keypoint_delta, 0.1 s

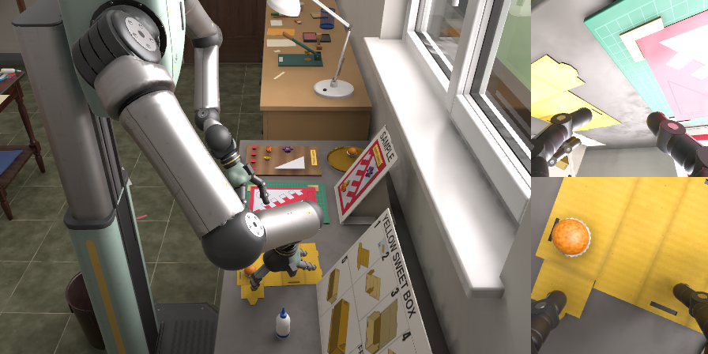R 19 933 864, -14 96 25, 87 0 50, 100, tips 0 -60 145, 23 103 129, 0 58 146, -23 103 129. L -26 894 1108, 49 81 -31, 54 0 84, 51, tips 0 35 145, 23 -102 129, 0 -33 147, -23 -101 131. Base. Camera 963, 0 58 81, 100 1 0

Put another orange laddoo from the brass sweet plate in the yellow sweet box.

R500500500t500500500i500500500m500500500r500500500 L513500549504499514509499500t500500500i500500500m500500500r500498498 B500500500
